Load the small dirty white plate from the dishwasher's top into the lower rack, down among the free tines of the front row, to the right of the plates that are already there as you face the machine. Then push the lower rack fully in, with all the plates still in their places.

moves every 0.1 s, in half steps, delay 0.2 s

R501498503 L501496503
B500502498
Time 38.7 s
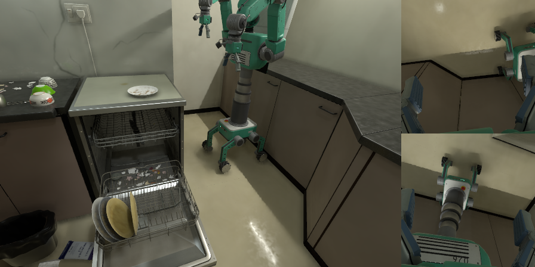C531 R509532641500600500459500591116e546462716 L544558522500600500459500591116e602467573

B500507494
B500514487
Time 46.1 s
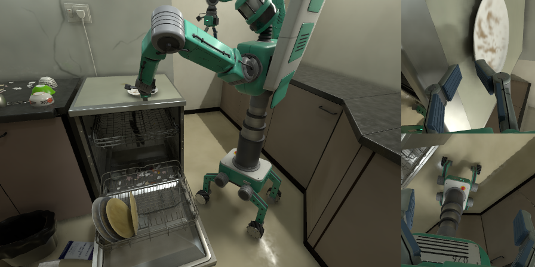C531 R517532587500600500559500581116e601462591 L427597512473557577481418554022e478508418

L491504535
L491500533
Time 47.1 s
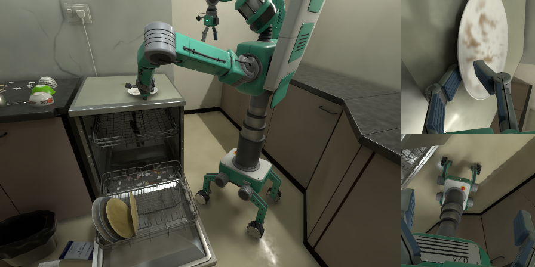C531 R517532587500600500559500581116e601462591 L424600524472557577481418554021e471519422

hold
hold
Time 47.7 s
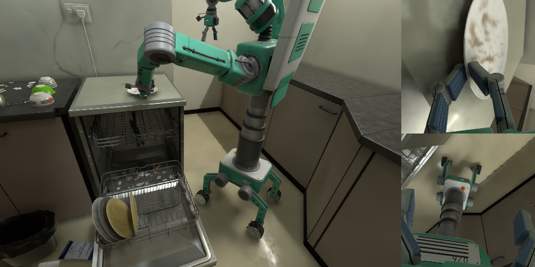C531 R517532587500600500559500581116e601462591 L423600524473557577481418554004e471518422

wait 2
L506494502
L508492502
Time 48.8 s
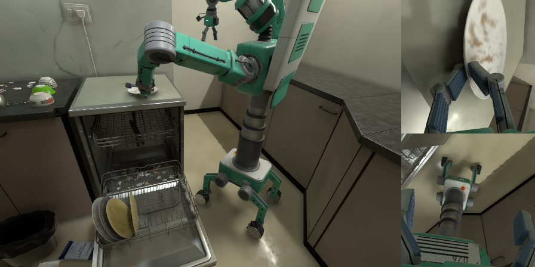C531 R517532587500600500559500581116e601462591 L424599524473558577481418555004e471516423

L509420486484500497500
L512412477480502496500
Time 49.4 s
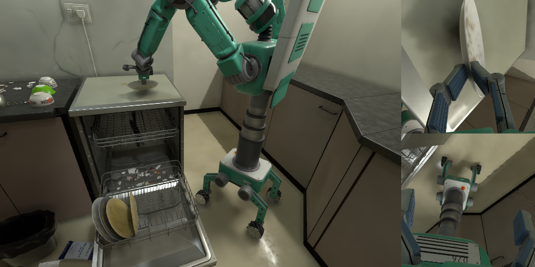C531 R517532587500600500559500581116e601462591 L426577518478572566477430568005e490476456

L528436435468512494500
L528452433468516494500
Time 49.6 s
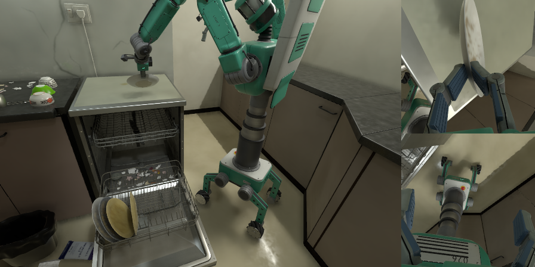C531 R517532587500600500559500581116e601462591 L428568512482580558476439576005e501468468

L531464432470520496500
L532474435472522497500e520496530
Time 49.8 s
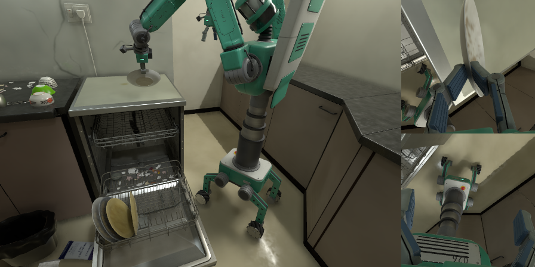C531 R517532587500600500559500581116e601462591 L431561505486587548478450584005e509465475

L531488437472524497500
L531500437471526499500
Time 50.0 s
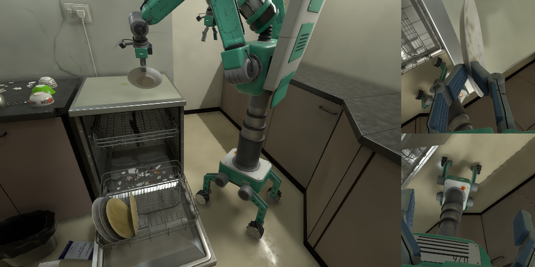C531 R517532587500600500559500581116e601462591 L434557498491592538484461590005e513463478

L531512437473528499500
L533520437476528503500
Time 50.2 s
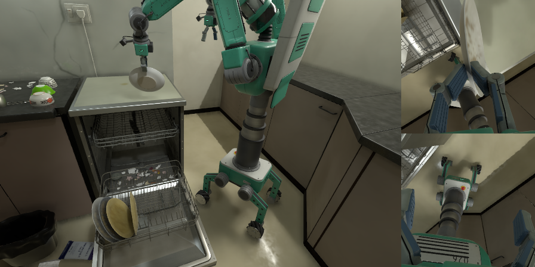C531 R517532587500600500559500581116e601462591 L438556491495596529491471595005e515463481

L531530439478530503500
L530536440477530505500
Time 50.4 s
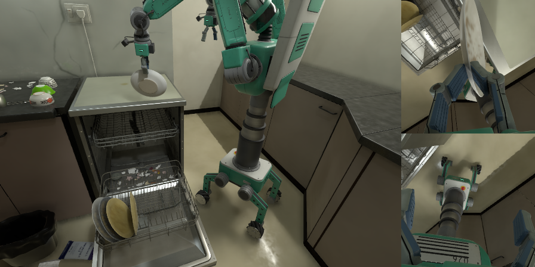C531 R517532587500600500559500581116e601462591 L441557484498598519501481598005e516463482

L529542442477530505500
L529546444479530506500
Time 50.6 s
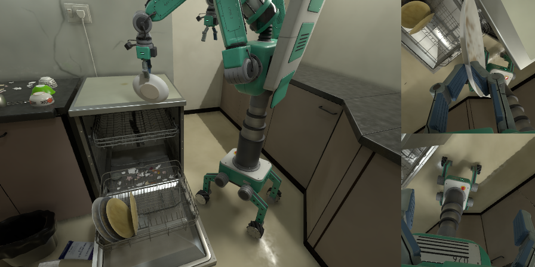C531 R517532587500600500559500581116e601462591 L444561477498599511512489599005e517462482

L529550444479532506500
L529554444480532508500
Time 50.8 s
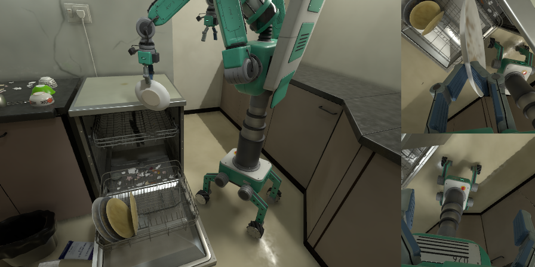C531 R517532587500600500559500581116e601462591 L447566470496600503523498597005e517462481

L528558446480532508500
L528564448480532508500
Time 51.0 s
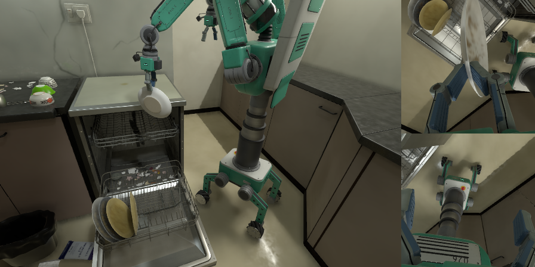C531 R517532587500600500559500581116e601462591 L449572464494600497535505594004e516462480

L525570449482532509500
L524578451484532510500
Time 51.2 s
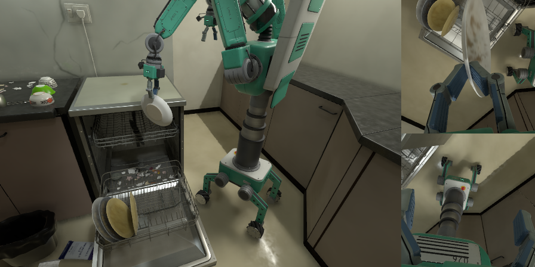C531 R517532587500600500559500581116e601462591 L452579458490599491546513588004e514463478

L523586455485530508500
L522594459485530508500
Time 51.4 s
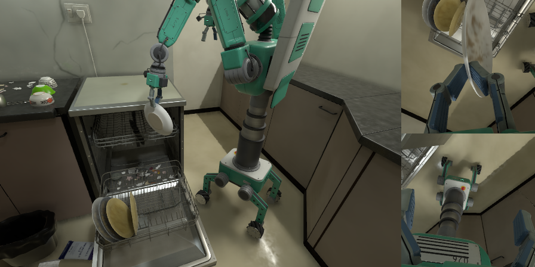C531 R517532587500600500559500581116e601462591 L455587452485598486556520581004e509464475

L518596464487530508500
L516600470489528507500
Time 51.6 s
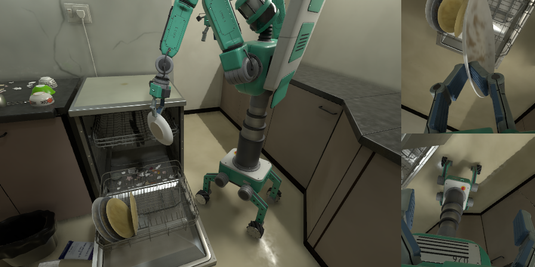C531 R517532587500600500559500581116e601462591 L457597447480596483564526572004e501468472

L514600477492524506500
L512602483494522504500
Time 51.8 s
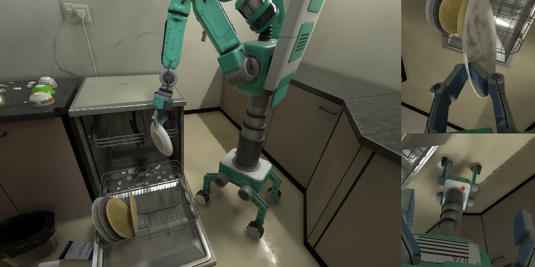C531 R517532587500600500559500581116e601462591 L458608443475595481571531563004e490475470

L508604488494522504500
L506604489496520505500
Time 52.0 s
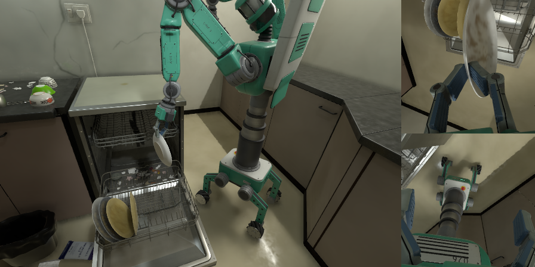C531 R517532587500600500559500581116e601462591 L459620440471594481576535555004e478486468

L507602492497518503500e438624478
L507602492499516504500e451626477
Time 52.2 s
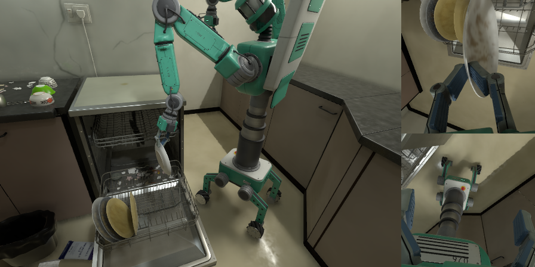C531 R517532587500600500559500581116e601462591 L460632439468593482580537548004e468499467

L507602492499516504500e461624483
L506600494499514504500
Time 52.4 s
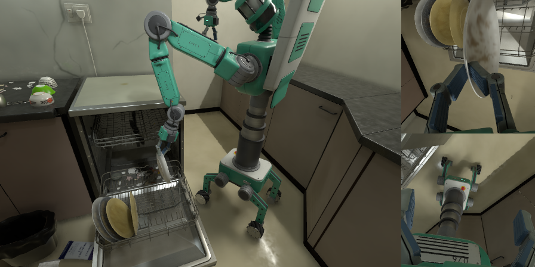C531 R517532587500600500559500581116e601462591 L460644438466592483582538542004e461513465

L504596495497510503500
L503592497497508501500
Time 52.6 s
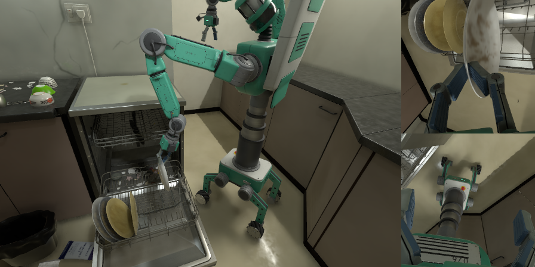C531 R517532587500600500559500581116e601462591 L461656437463592485584540536004e457527463

L504590499500506500500
L504584499e504590493
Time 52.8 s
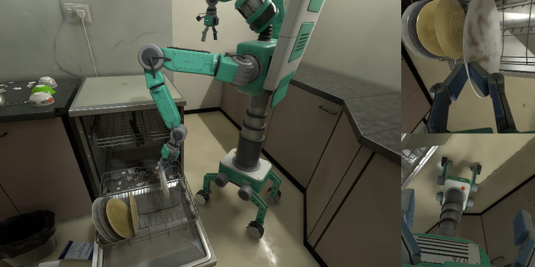C531 R517532587500600500559500581116e601462591 L461668436461591485585541533004e455540463

L504574499500502500500e508580494
L502558501e509562499
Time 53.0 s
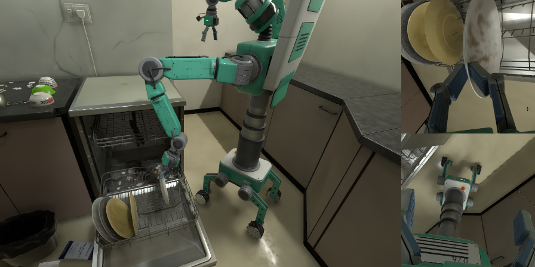C531 R517532587500600500559500581116e601462591 L461678436461591486586541531004e454551463

L501538503
L504522501
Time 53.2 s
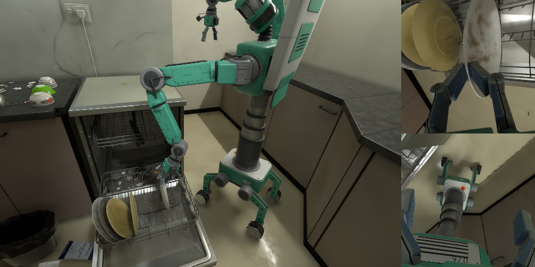C531 R517532587500600500559500581116e601462591 L461688436461591486586542530004e455560462

L504508499
hold
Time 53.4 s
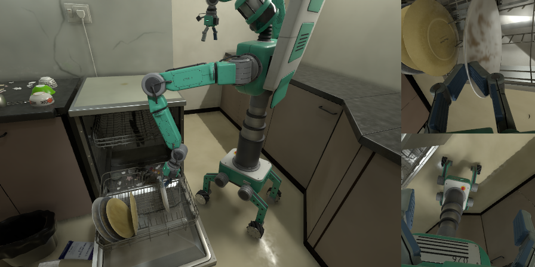C531 R517532587500600500559500581116e601462591 L461693436461591486586541530004e456565463

hold
hold
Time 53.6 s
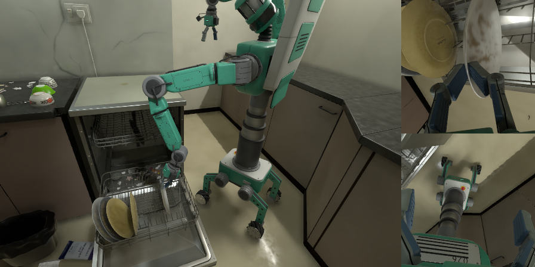C531 R517532587500600500559500581116e601462591 L461695436461591486586541530004e456567463

hold
L499494502
L497494501
hold
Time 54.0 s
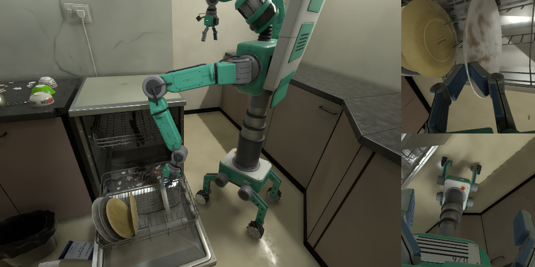C531 R517532587500600500559500581116e601462591 L461695436461591486586541530004e456567463

hold
hold
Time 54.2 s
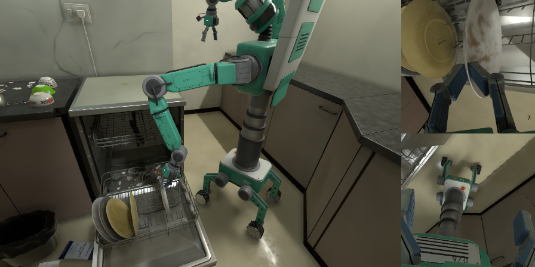C531 R517532587500600500559500581116e601462591 L461695436461591486586541530004e456567463

L503498499
L503504497500498500500
L503514497501498498500
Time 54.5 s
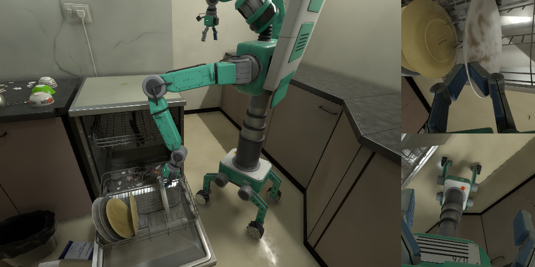C531 R517532587500600500559500581116e601462591 L461695436461591486586541530004e456566463

L503522497
L505528497501500498500
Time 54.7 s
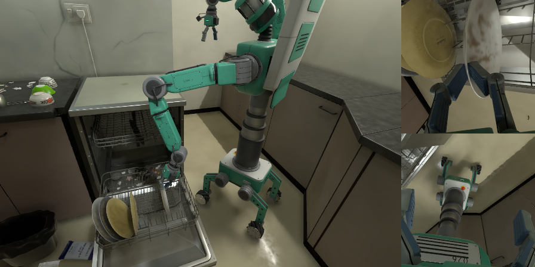C531 R517532587500600500559500581116e601462591 L461696436461591486586541531004e456567463

L506528500
L506528502
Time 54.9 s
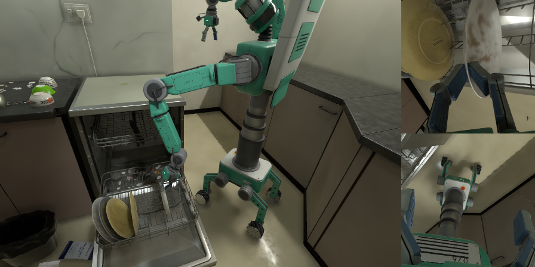C531 R517532587500600500559500581116e601462591 L461699435462592486586540531004e457570462

L506528502
L507528504
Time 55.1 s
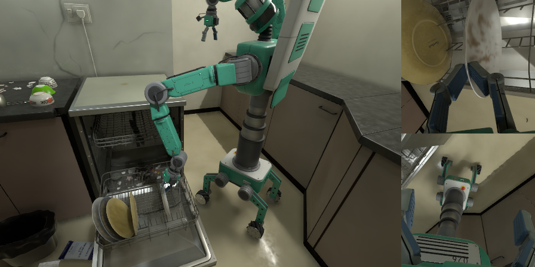C531 R517532587500600500559500581116e601462591 L461703435463592487586540531004e458573462

L508524502
L506522502
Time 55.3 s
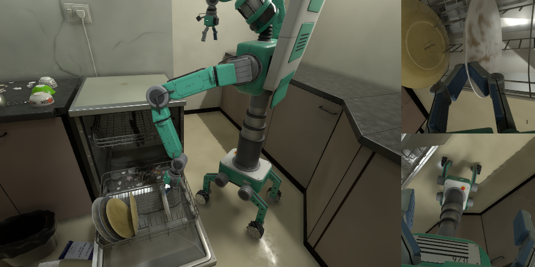C531 R517532587500600500559500581116e601462591 L462707436463592487587540531004e459577463

L506522502
L506520502
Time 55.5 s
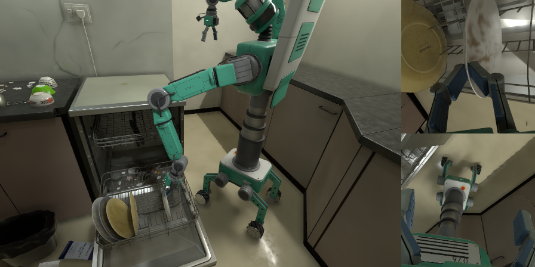C531 R517532587500600500559500581116e601462591 L462710436463592487587540531004e460581464

L504518501e509520492
L504512501e508516490
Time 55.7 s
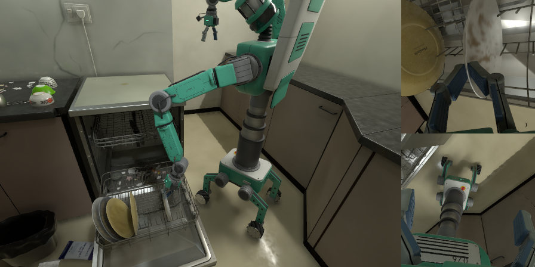C531 R517532587500600500559500581116e601462591 L463713436463592487586540531004e462583464

L503506499e506510496
Le503506499
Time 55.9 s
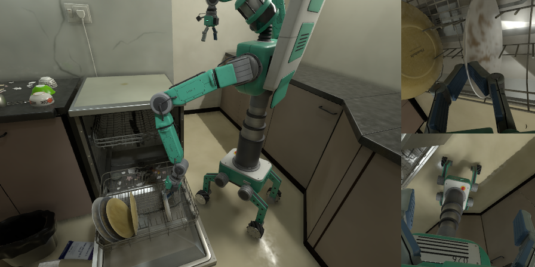C531 R517532587500600500559500581116e601462591 L463716436463592487586540531004e463586464

L504498501
hold
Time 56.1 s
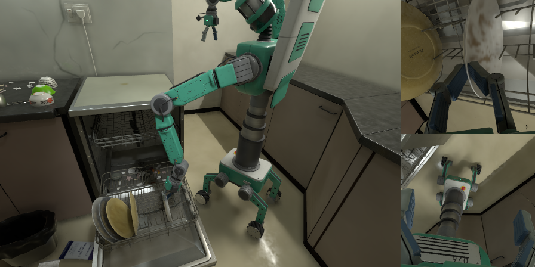C531 R517532587500600500559500581116e601462591 L463717436462592487586540531004e463587463

hold
L502496501
hold
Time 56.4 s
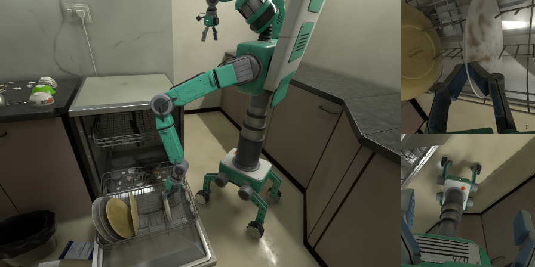C531 R517532587500600500559500581116e601462591 L463717436462592486586540531004e463587463

hold
hold
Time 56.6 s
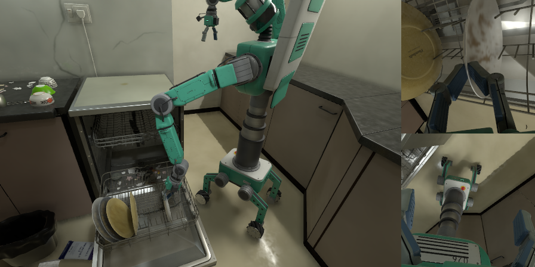C531 R517532587500600500559500581116e601462591 L463717436463592487586540531004e463587463

L500496500499500502526
hold
hold
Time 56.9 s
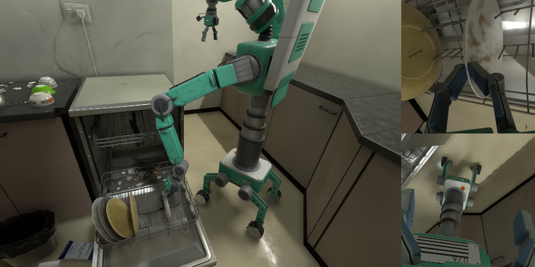C531 R517532587500600500559500581116e601462591 L463717436463592487586540531004e463587463

L502496501500500500500
hold
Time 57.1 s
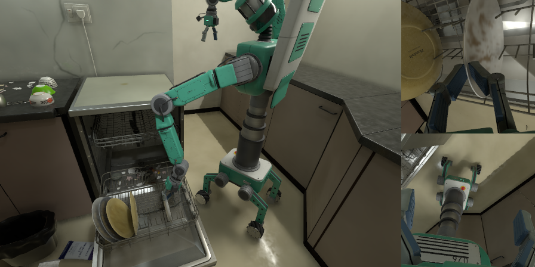C531 R517532587500600500559500581116e601462591 L463717436462592486586540531014e463587463

hold
hold
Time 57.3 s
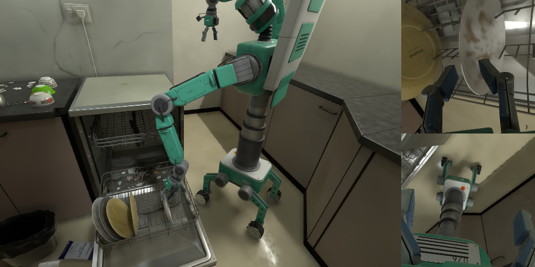C531 R517532587500600500559500581116e601462591 L463717436462592486586540531032e463587463

L503492497
L508484490
L514474475
L524468458501500498500
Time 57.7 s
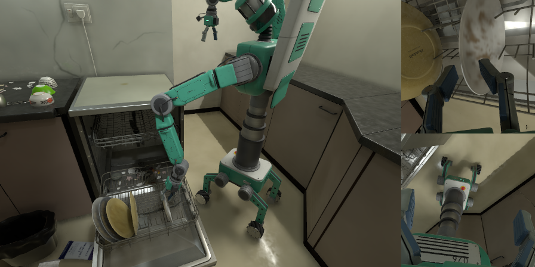C531 R517532587500600500559500581116e601462591 L463716436462592487586540531032e463587463

L536476434
L548490419502500501500
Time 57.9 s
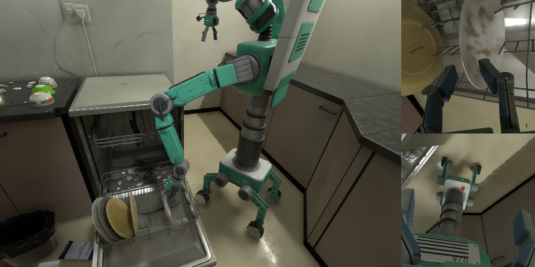C531 R517532587500600500559500581116e601462591 L464714433462592487586540531032e462585461

L555502409e525526430
L556510407500500500468e531534432
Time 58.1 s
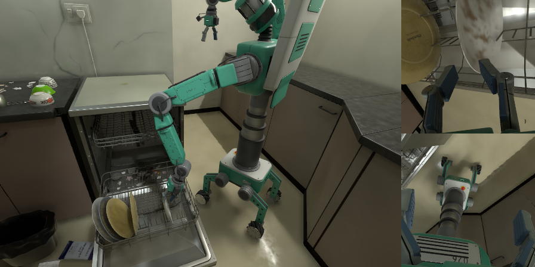C531 R517532587500600500559500581116e601462591 L468711426463592487587539531032e462584456

L553522408e540546442
L550536411e548554450
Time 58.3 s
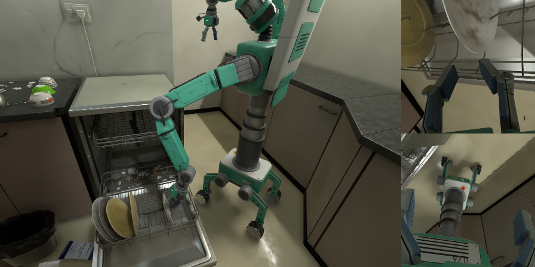C531 R517532587500600500559500581116e601462591 L474712416463592487587539531032e465587449

L540556429
L528574454
